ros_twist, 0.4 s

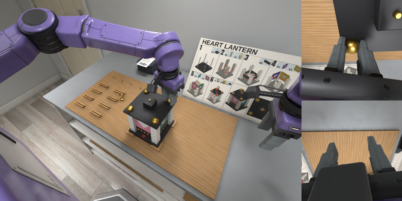R 524 -408 191, 0 0 -100, -98 -18 0, 56. L 525 -97 175, 8 -5 -100, 26 96 -3, 24. Base. Camera 173 -265 580, 55 41 -73, 55 -83 -5

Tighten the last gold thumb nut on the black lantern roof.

right_twist: {linear: {x: 0.000, y: 0.000, z: 0.000}, angular: {x: 0.00, y: 0.00, z: 0.00}}
right_gripper: {position: 0.056}
left_twist: {linear: {x: 0.000, y: 0.000, z: 0.002}, angular: {x: 0.00, y: 0.00, z: 0.00}}
left_gripper: {position: 0.039}
cmd_vel: {linear: {x: 0.000, y: 0.000}, angular: {z: 0.000}}
